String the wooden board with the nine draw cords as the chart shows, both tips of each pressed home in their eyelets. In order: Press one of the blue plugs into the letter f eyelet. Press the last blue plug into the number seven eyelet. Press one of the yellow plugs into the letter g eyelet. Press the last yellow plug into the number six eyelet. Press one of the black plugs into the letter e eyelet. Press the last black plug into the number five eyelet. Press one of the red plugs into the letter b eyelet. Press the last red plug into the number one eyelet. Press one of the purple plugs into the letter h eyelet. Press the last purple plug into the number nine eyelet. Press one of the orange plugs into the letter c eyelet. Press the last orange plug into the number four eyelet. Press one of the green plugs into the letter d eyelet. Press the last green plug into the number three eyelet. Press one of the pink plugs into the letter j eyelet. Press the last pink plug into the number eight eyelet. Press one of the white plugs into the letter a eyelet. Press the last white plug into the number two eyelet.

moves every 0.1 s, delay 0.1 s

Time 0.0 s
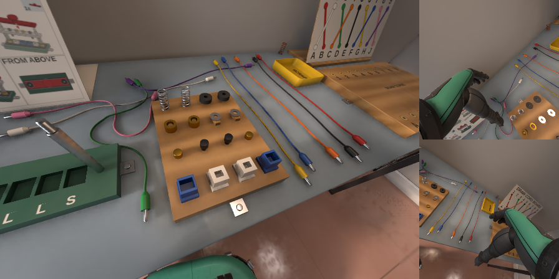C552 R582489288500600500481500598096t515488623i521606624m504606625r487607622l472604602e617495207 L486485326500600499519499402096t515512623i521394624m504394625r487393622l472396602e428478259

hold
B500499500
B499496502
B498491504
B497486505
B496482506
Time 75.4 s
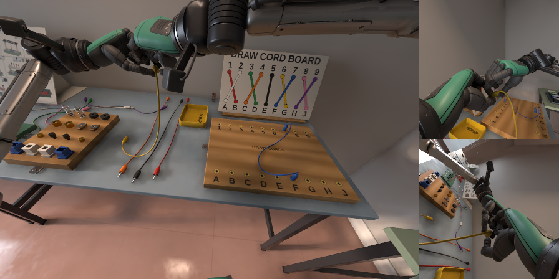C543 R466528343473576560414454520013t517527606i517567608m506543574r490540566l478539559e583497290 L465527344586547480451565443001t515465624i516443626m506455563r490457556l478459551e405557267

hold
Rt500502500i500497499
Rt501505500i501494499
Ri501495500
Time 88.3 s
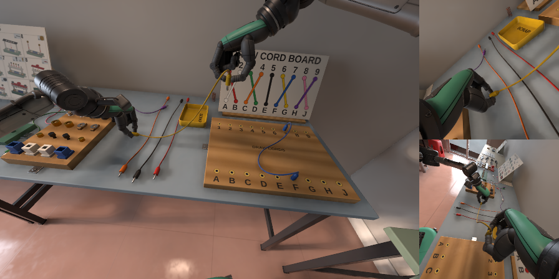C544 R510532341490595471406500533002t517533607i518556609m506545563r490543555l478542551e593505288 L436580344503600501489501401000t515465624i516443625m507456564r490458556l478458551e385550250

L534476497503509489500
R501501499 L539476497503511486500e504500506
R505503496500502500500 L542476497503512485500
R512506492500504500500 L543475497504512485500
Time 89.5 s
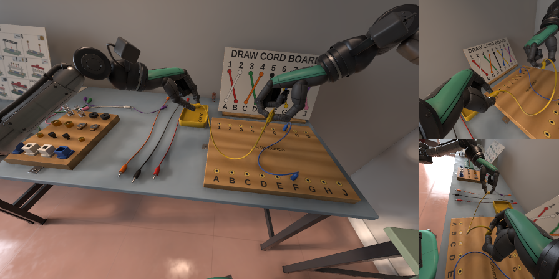C544 R538547322479595476420497560002t518533607i519556609m506545563r490543555l478542551e620522261 L492548341561579499453535419001t515465624i516443625m507455563r490458556l478458551e400555263

R542521473499512500500 L543477498504512485500
R542521473499512500500e506539448 L544477498504511485500
R541521474499512500500e500534447 L544477498504511485500
R539522476499511500500 L543478498503511486500
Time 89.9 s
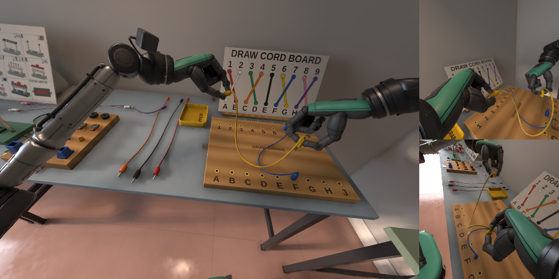C544 R556556311473594480434497575002t518533607i519556609m506545563r490543555l478542551e626541239 L512537340576564491449551431001t515465624i516443625m507455563r490458556l478458551e413559271

R533523482500508500500 L539480498503510487500
R526525489499505499500 L534483499503509488500
R518525497499503499500 L525487500503506491500
R512525502 L516492500502504494500
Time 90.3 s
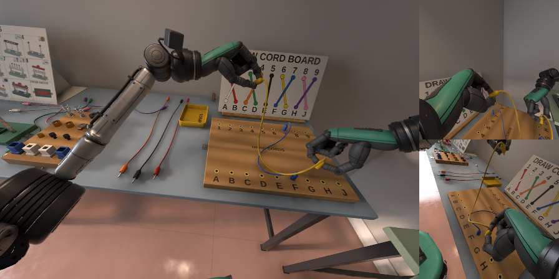C543 R569567305471594483443497582002t518533607i519556609m506545563r490543555l478542551e623552221 L528529339585550481450563441001t515465624i516443625m507455563r490458556l478458551e429561276

R507520503 L508496500
R505514503
R503507502 L500499499
R501502501
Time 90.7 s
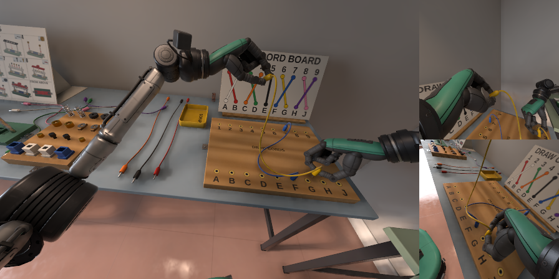C543 R572575306471594483443497582002t518533607i519556609m506545563r490543555l478542551e622554218 L531527339586547480450565443001t515465624i516443625m507455563r490458556l478458551e435561277

hold
hold
hold
R498500498501500499500t500506496i503487492e501496496
R497501497502500499500t500507496i503487491e499500495
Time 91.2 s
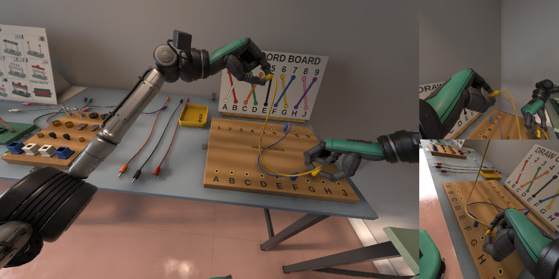C543 R572575306471594484443497582002t518533607i518556609m506545563r490543555l478542551e622554218 L531527339586547480451565443001t515465624i516443625m507455563r490458556l478458551e435561277

R496502496502500499500e498503494
R497502497502500499500
R499504498
R500504500
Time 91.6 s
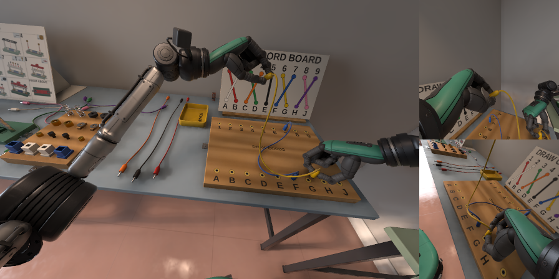C544 R571576305473595486443496582002t518533607i518556609m506545563r490543555l478542551e621554215 L531526339586547480451565443001t515465624i516443625m507455563r490458556l478458551e435561277

R500504500
R500504500
R500504499
R500504499
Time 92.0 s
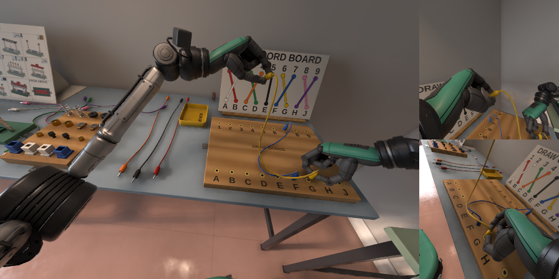C544 R571578305473595486443496582002t518533607i518556609m506545563r490543555l478542551e621554215 L531526339586547480451565443001t515465624i516443625m507455563r490458556l478458551e435561277

hold
R500501500
hold
hold
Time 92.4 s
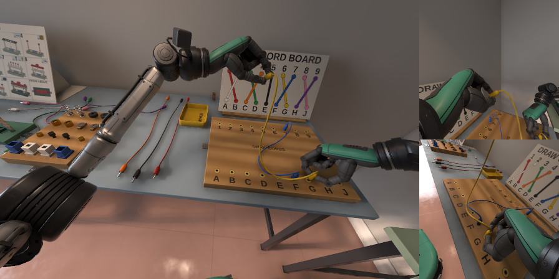C544 R571578305473595486443496582002t518533607i518556609m506545563r490543555l478542551e621554214 L531527339586547480451565443001t515465624i516443625m507455563r490458556l478458551e435561277

R500502500t500512492i504482487r500500501l501500501
R500503500t501516490i505479484 Lt502489497i501509497r500499500
R500506500
R500509500t501517490
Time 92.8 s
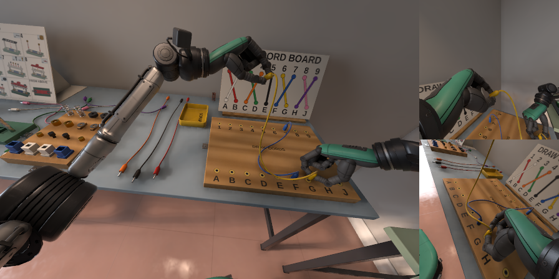C544 R571579305473595486443495582002t518533606i519556609m506545563r490543556l478542551e621554214 L531526339586547480451565443001t515465624i516442625m507455563r490457556l478458551e435561277

R500509500r500501499l500500499
R500510499
R500510500
R500507500
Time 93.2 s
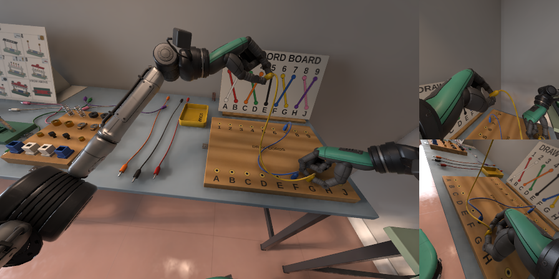C544 R571581305473595487443495582002t518533606i519556608m506545563r490543556l478542551e621554214 L531527339586547480451565443001t515465624i516442625m507455563r490457556l478458551e435561277

Rt502518489i505480486
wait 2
R500505500t501509496i502489494
R500504500t499500500i500499500
R500503500t500499500i500501500
R500501500t500498500i500502500
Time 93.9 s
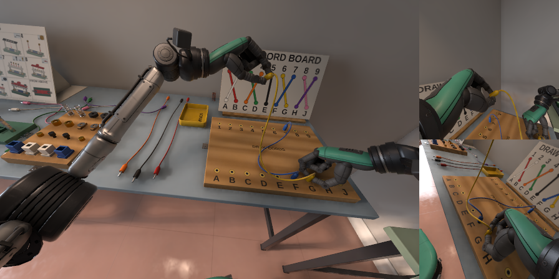C544 R571581305473595486443495582002t518533606i518556609m506545563r490543556l478542551e621555214 L531527339586547480451565443001t515465624i516442625m507455563r490457556l478458551e435561277

Rt500497500i500502500
R500498500t500497500i500502500
R502496501t499492501i499509499m500499504r500498504l500499503
R505493503t499495500m500498507r500499503
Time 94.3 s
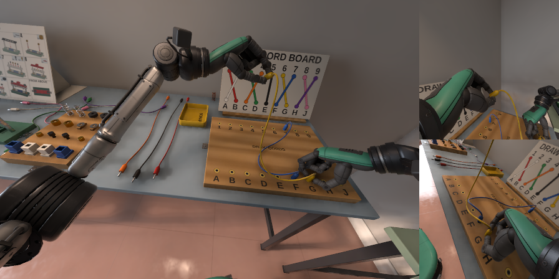C544 R571582305473595486443496582007t518530606i518559609m506545563r490543556l478542551e621555214 L531526338586547480451565443001t515465624i516442625m507455563r490457556l478458551e435561277

R509487506t499499500m500498507r500498507l501498506
R511480509501500500500t500502500m500500506r500499504l501499503
R507472510503498500500m500501504r500500504e505493513
R501466509506496499500m500501503r500500502l500500502e505491515
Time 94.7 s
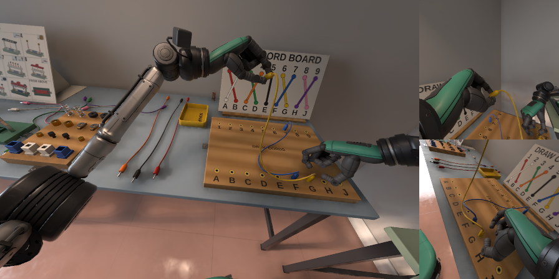C544 R575576307473595487443495582013t517526607i517567608m506542571r490541562l478540556e621554217 L531526339586547480451565443001t515465624i516442625m507455563r490457556l478458551e435561277

R491462508510493497500r500500502
R481459508514490496500r500500502
R474457507517487496500r500500502l501500502
R470457506519486496500r500499501
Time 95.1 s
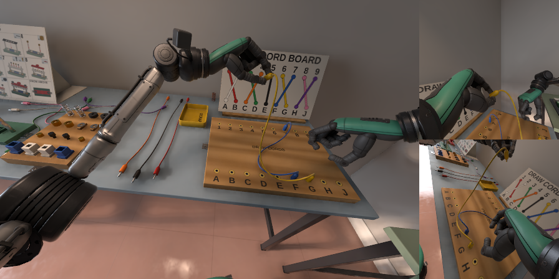C544 R571560312477597498435486574013t517527607i517567608m506543574r490541565l478540558e624551224 L531527339586547480451565443001t515465624i516442625m507455563r490457556l478458551e434561277

R469457506520486496500
R469457506520486496500
R469458506520486496500
R469458507520486496500
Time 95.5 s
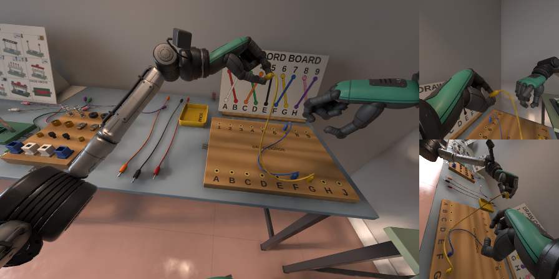C544 R558541315482596522419472552013t517527607i517567608m506543574r490540566l479540559e625547234 L531527339586547480451565443001t515465624i516442625m507455563r490457556l478458551e435561277

R470458507520486496500
R471460506519486496500
R474466507517488497500
R477474509515490498500
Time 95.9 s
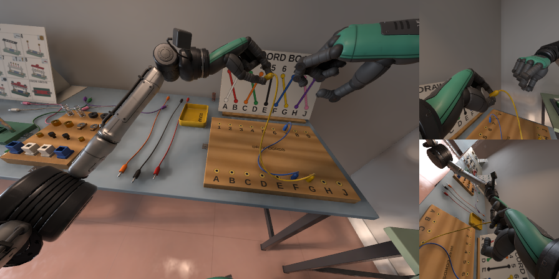C544 R545523319481587546409467525013t517527607i517567608m506543574r490540566l479540559e625536245 L531527339586547480451565443001t515465624i516442625m507455563r490457556l478458551e435561277

R484487513510493498500
R490500517506496499500
R494510520
R496514520
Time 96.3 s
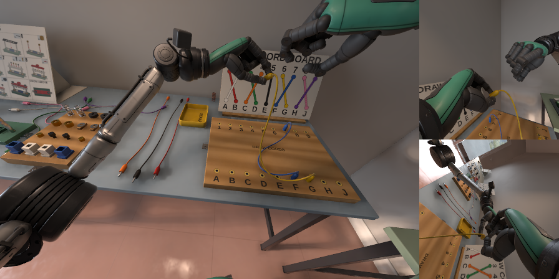C544 R537516325478579557406467509013t517527607i517567608m506543574r490540566l479540559e624529251 L531527339586547480451565443001t515465624i516442625m507455563r490457556l478458551e435561277

R498512516
R498509512
R499505506
R500501502
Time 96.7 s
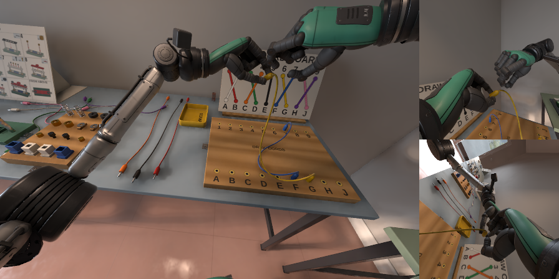C544 R536521332477579557406467509013t517527607i517567608m506543574r490540566l479540559e624527253 L531527339586547480451565443001t515465624i516442625m507455563r490457556l478458551e435561277

hold
hold
hold
R498502502
R495504505500501501500
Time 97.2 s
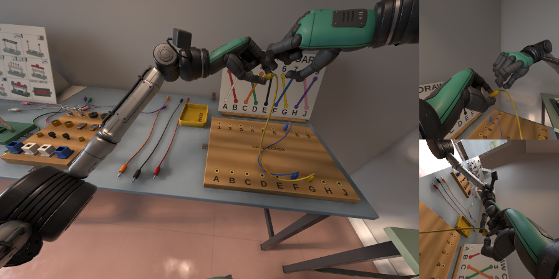C544 R536522333477579557406467509013t517527607i517567608m506543574r490540566l479540559e624527253 L531527339586547480451565443001t515465624i516442625m507455563r490457556l478458551e435561277

R493505508499503502500
R492506509499504503500
R494507508499505506500
R496506505499506509500
